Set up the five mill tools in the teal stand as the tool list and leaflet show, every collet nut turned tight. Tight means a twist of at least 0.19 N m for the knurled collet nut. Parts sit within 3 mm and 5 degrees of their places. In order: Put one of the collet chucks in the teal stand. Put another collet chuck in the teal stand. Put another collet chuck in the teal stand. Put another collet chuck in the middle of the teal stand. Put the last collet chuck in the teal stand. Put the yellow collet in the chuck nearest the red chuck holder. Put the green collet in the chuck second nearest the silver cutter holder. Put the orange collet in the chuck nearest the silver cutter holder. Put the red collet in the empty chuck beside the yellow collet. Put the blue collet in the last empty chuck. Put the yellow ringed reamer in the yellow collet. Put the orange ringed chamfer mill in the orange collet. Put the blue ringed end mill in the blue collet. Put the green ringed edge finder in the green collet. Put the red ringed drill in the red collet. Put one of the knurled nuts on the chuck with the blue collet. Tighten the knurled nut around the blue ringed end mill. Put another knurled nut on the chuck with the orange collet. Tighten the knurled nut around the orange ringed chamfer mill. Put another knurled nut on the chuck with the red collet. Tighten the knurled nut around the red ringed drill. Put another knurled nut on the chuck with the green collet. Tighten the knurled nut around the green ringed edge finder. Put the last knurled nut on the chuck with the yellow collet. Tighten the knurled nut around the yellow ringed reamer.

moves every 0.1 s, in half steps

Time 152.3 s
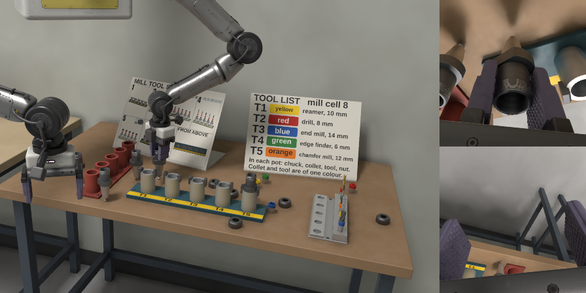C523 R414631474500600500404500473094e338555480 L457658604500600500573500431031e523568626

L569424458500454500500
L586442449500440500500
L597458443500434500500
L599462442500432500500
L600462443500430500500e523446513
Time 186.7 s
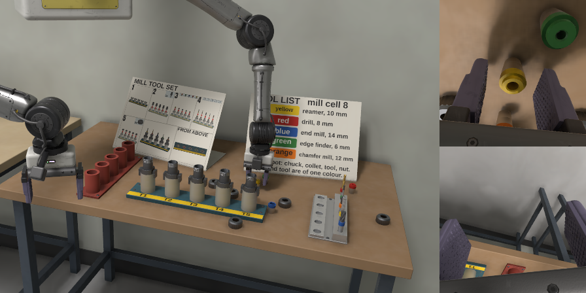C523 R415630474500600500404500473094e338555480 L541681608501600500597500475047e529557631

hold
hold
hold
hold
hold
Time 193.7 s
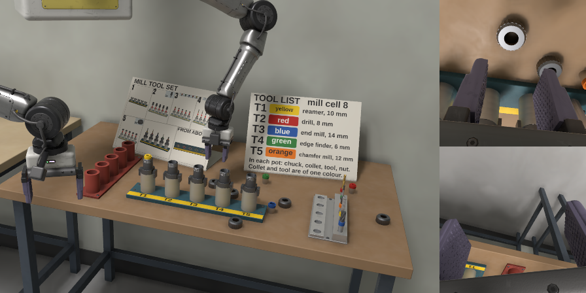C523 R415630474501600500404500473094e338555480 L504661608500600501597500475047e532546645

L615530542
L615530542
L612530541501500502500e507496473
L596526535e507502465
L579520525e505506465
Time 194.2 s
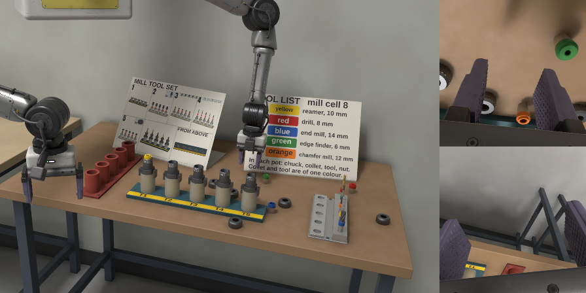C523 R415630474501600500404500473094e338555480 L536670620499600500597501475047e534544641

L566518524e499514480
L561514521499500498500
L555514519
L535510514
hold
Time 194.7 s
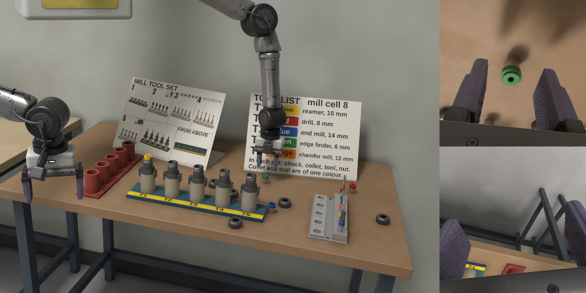C523 R415630474500600500404500473094e338555480 L550673625500600500597500475047e532549640

L502502501
hold
hold
L496506486
L493512475
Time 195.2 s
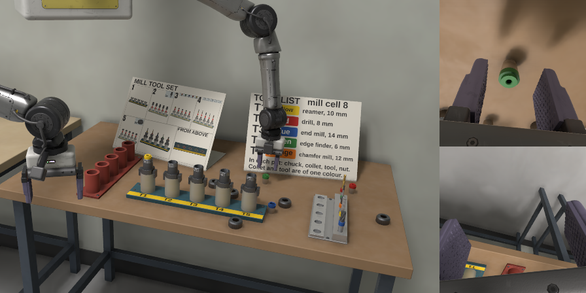C523 R415631474500600500404500473094e338555480 L551674625500600500597500475047e532550639

L492522471
L495526481
L497528490
L499526496
L499516498
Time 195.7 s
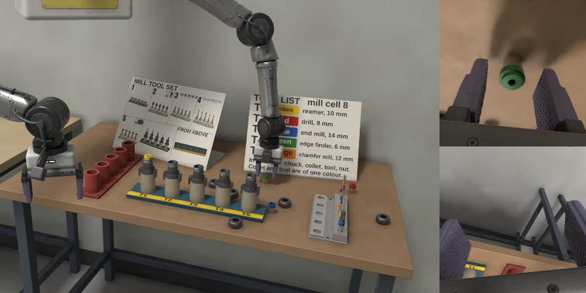C523 R415630474500600500404500473094e338555480 L550680620500600500597500475047e529556635

L500506500
hold
L501500502500498500468
hold
hold
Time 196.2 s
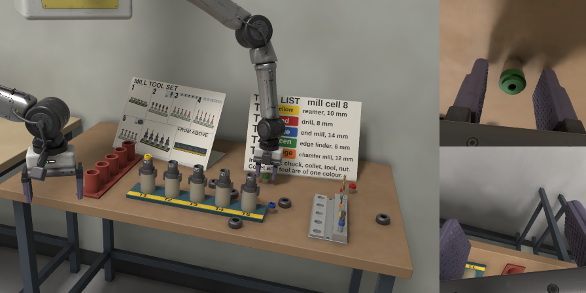C523 R415630474500600500404500473094e338555480 L550681620500600500597500475046e529557635

hold
hold
hold
hold
hold
L499476496
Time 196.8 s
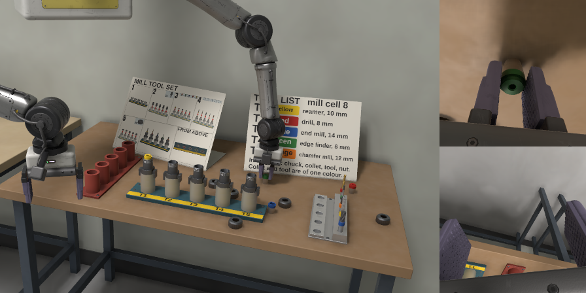C523 R415630474500600500404500473094e338555480 L550681620500600500597500476023e529557635

L494452491e530444496
L480436472
L461436452
L441438433e520450511
L432438423e510466522
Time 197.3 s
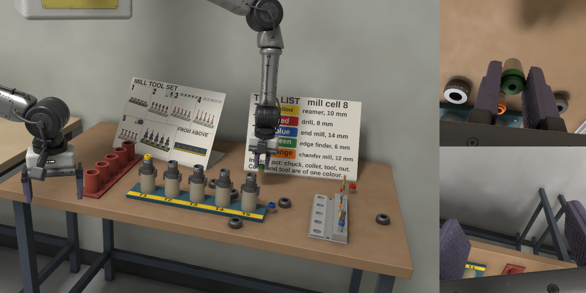C523 R415630474500600500404500473094e338555480 L542667611500600500597500475023e536542634

L428440414
L428442405
L426444408
L427442412
L427442412
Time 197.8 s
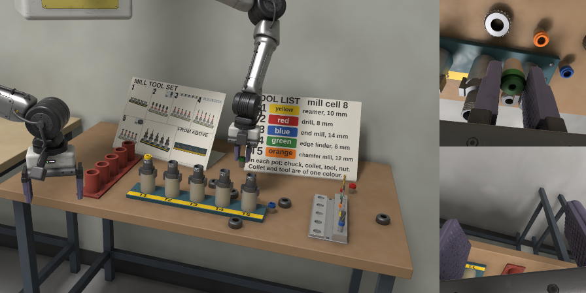C523 R415630474500600500404500473094e338555480 L523651588500600500597500476023e538538633

L430446413e504500453
L442468430
L464504458
L483520484
L495514495
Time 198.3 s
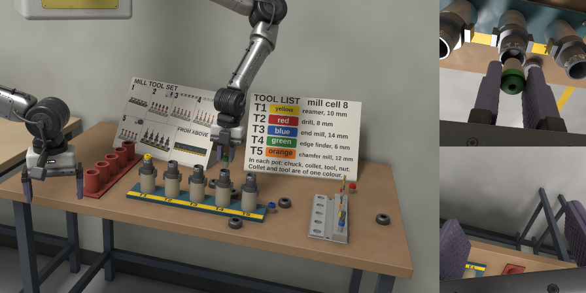C523 R415630474500600500404500473094e338555480 L511646573500600500597500476023e537541623

hold
hold
L500502500
L502512499
L502524499
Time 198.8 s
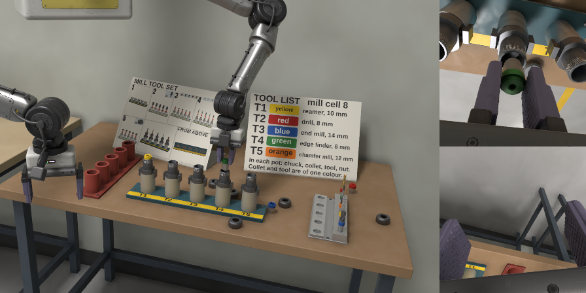C523 R415630474500600500404500473094e338555480 L511647573500600500597500476023e537542623

L501530498
L499530498
L500526500
L500520500
L502510499
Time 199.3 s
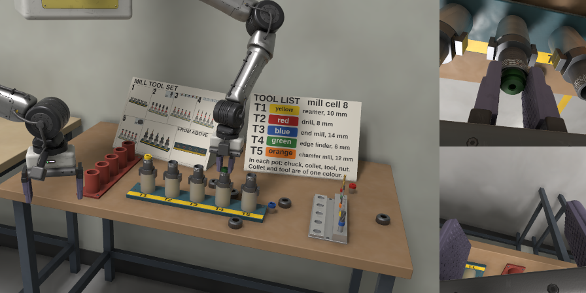C523 R415630474500600500404500473094e338555480 L511655573500600500597500476024e535546620

L502504499
hold
hold
L500500500
hold
hold
hold
L500500500500500500515
L500500500500500500511
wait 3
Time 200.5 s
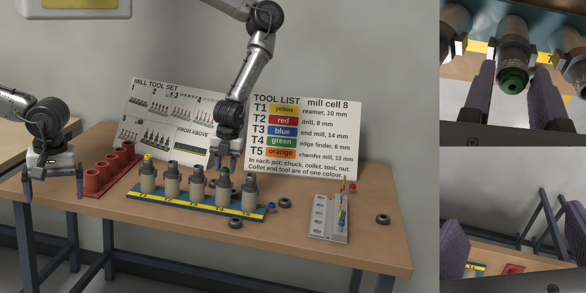C523 R415630474500600500404500473094e338555480 L511655573500600500597500476034e535546620

hold
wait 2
L505478503
L517458510500502500512
L552468534
L584496559
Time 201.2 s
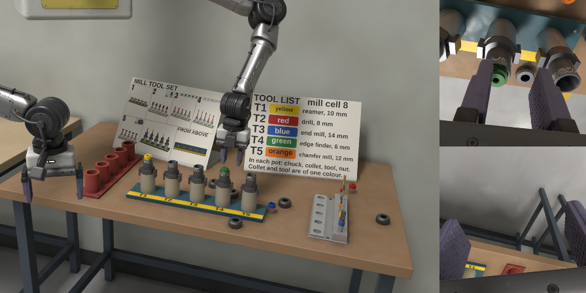C523 R415630474501600500404500473094e338555480 L518649577500600500597500475042e537541625

L598526573
L597548570e499498519
L574578553
L550596534
L524592519
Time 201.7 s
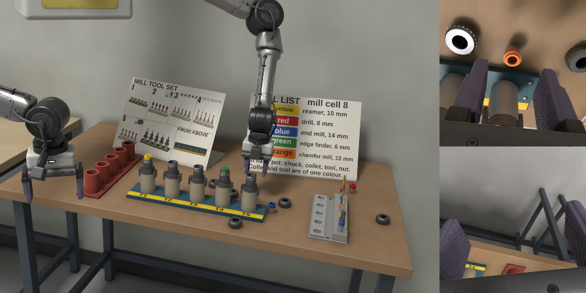C523 R415630474500600500404500473094e338555480 L537667592500600500597500475046e536545627

L508568506
L502536499
L499512498
hold
hold
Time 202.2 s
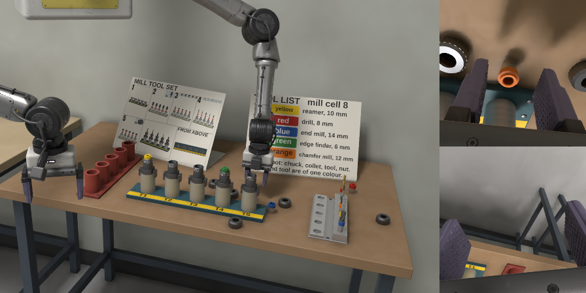C523 R415630474500600500404500473094e338555480 L538673592500600500597500475046e533552623

L495506487
L491514475
L490522471500498500500
L495526481
L497528490
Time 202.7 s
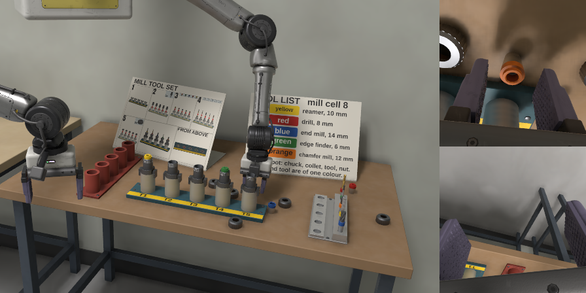C523 R415630474500600500404500473094e338555480 L536678587500600500597500476046e530556619

L498526494
L499516498
hold
hold
L502498499498500499468
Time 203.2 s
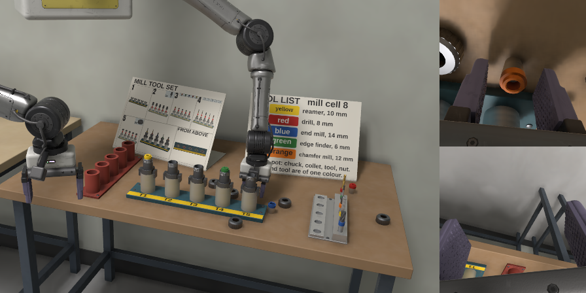C523 R415630474500600500404500473094e338555480 L536681586500600500597500476046e528560617

L500500500
L501500502500500500500
hold
hold
hold
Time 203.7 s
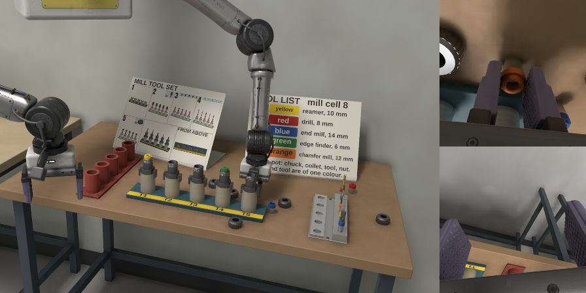C523 R415630474500600500404500473094e338555480 L536681586500600500597500476024e528559617

hold
hold
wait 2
L500476500e515476502
L500446500
L502412499
